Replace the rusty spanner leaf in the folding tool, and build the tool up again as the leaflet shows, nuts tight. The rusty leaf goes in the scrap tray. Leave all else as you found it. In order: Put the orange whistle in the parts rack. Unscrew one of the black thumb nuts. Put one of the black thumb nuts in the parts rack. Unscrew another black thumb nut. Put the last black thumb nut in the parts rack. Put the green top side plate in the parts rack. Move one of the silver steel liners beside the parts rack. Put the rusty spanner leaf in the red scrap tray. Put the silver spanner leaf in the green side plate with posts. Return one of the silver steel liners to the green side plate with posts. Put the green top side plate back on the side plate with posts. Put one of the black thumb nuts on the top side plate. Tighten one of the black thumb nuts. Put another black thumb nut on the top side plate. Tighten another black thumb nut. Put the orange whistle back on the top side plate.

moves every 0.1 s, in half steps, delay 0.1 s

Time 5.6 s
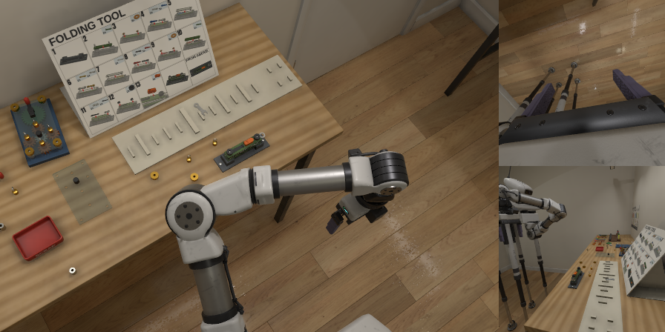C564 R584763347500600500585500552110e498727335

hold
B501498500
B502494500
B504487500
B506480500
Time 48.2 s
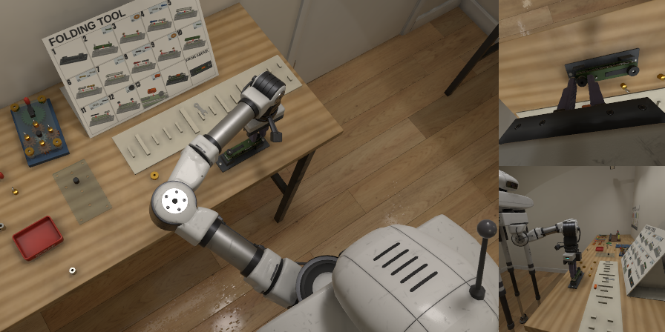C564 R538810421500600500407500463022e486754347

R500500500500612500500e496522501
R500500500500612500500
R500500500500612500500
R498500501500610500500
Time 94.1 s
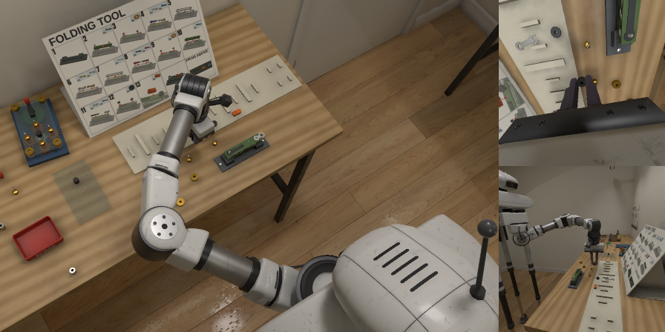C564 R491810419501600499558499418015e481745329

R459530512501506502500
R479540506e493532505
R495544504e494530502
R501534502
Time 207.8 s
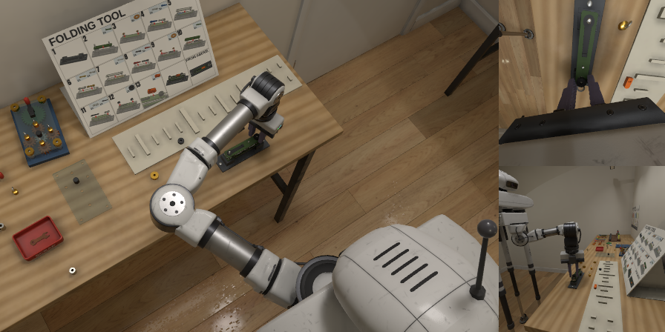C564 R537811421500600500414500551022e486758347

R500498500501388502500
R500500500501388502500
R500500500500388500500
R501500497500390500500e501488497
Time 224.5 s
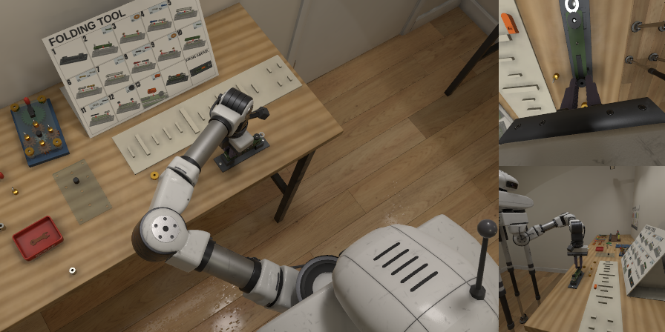C564 R519810409500600499565499424015e482741327

hold
hold
R500500500500546500500
R500500500502592499500
R500500500502610499500
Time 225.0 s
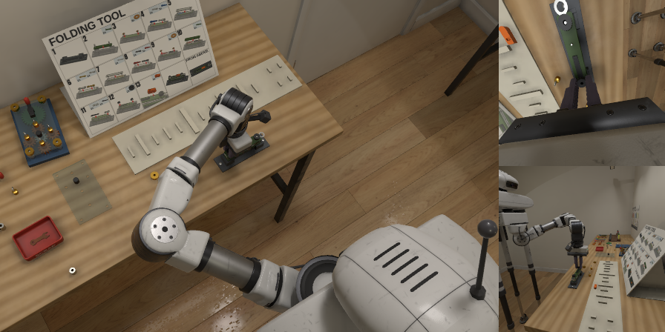C564 R519810409500600499546499411015e481742327

R500500500500610500500
R500500500500610500500
R500502500500612500500e493532503
R500502500500612500500
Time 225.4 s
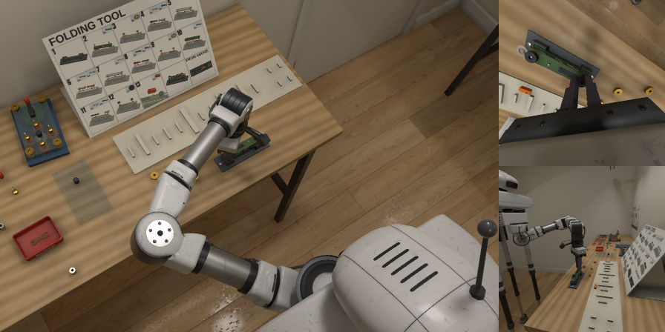C564 R519810409500600499466500406015e480747327

R501500502500610500500
R501500502500610500500
R501500502500612500500
R501500502503612501500
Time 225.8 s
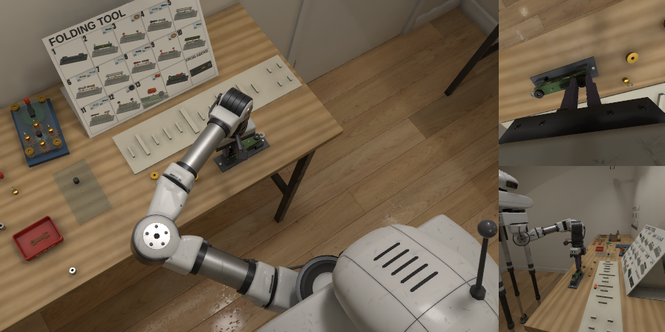C564 R519810408500600499407500462015e479753328

R501500502503612501500
R499502503500612500500
R499502503500612500500
R501502502500610500500
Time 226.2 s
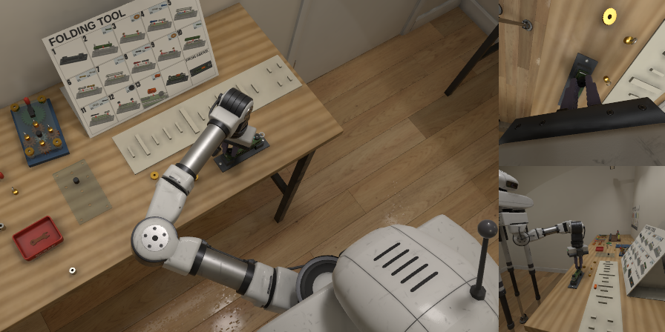C564 R519810408500600500410500544015e478756328

R501502502500610500500e500520504
R501500502500612500500
R501500502500612500500
R501500502502612499500
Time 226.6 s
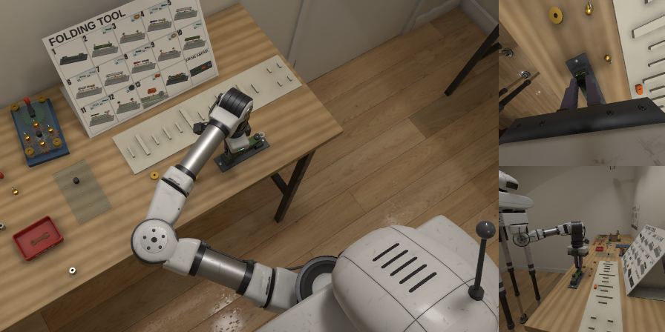C564 R519811408500600500472500596015e478760329

R501500502502612499500
R501500502502612499500
R501500502500612500500
R501500502500610500500
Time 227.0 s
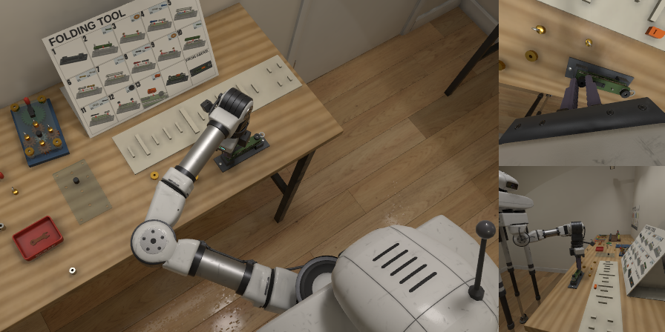C564 R518811409500600500561500579015e478763329

R501500502502610499500
R501500502502612499500
R501502502502604499514
R501500502502566499507
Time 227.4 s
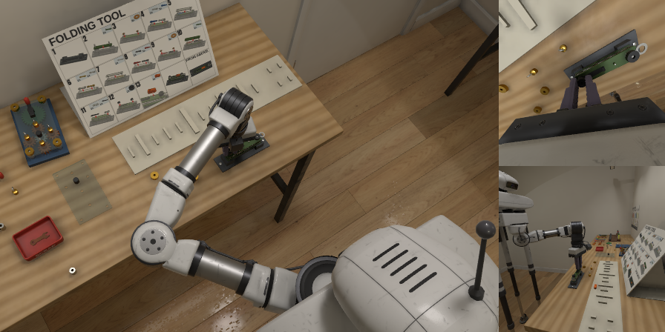C564 R518811409500600500598500519015e478765329

hold
R501500502500504500500
hold
hold
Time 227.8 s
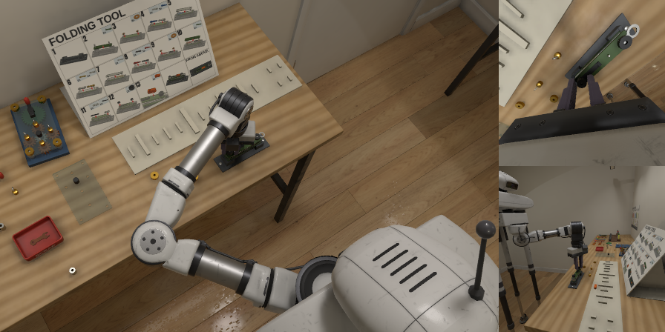C564 R519811409500600500600500499022e478766330

R498502501500492500500
R497500499500452500500
R499500498500412500500e499498496
R499498498500392500500
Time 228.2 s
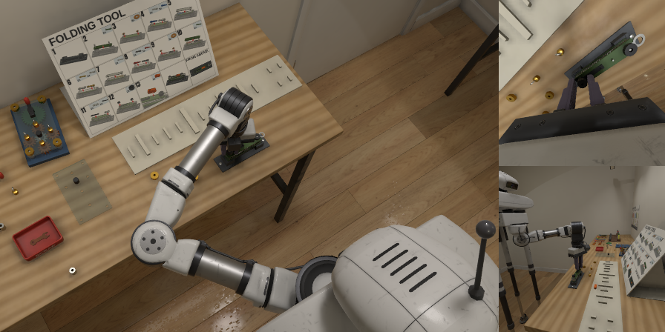C564 R518811409500600500597500524022e478765330

R500500500500388500500
R501500502500388500500
R503500501500390500500
R502500499500390500500
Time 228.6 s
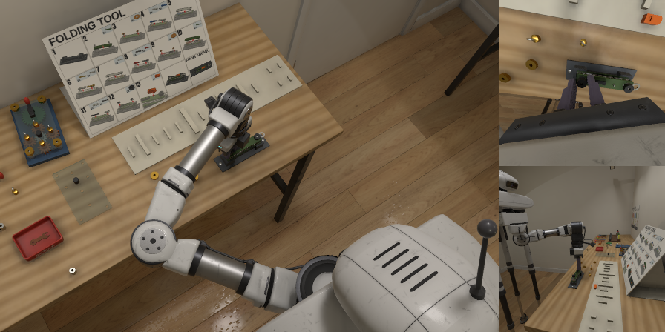C564 R518811409500600500548500588022e478763329

R500500500500388500500e499496496
R498500501500388500500
R498500501500390500500
R500498500500390500500
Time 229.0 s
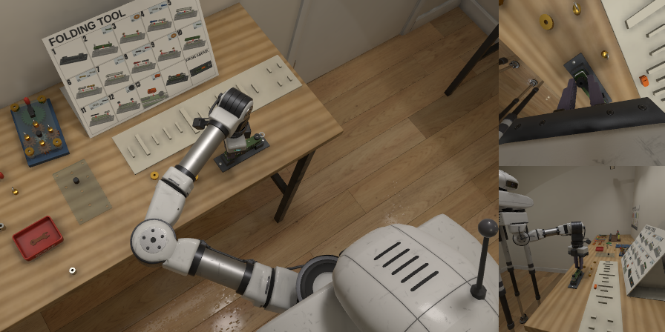C564 R519811408500600500468500595022e478761329

R500498500500388500500
R500500500500388500500
R500500500500388500500
R502498499500388500500
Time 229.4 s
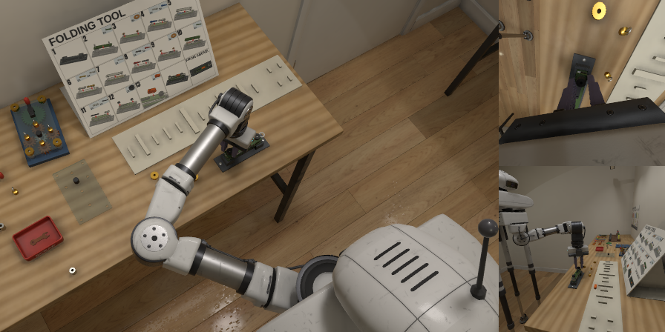C564 R519811408500600500408500540022e478758328

R502500499500388500500
R500500500500390500500
R498500501500390500500
R500500500500388500500e504484499
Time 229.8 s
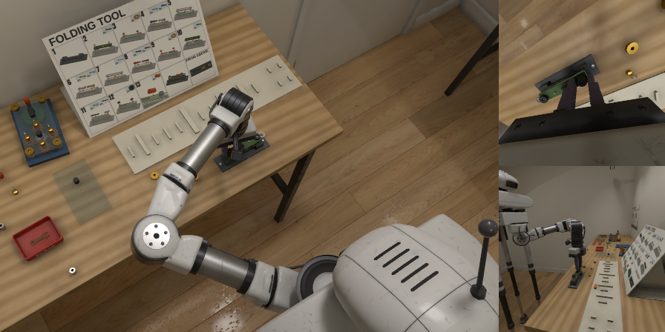C564 R520810409500600500409500459022e479753328

R502500499500388500500
R502500499500388500500
R500500500500390500500
R500500500500390500500
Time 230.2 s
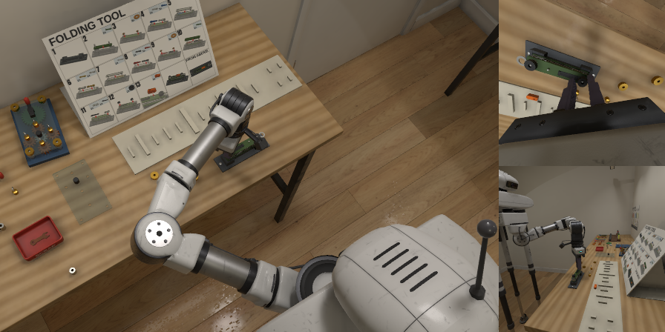C564 R520810409500600500480500402022e480747327

R500500500500388500500e506478500
R500498500500388500500
R500498500500396500500
R500500500500436500500
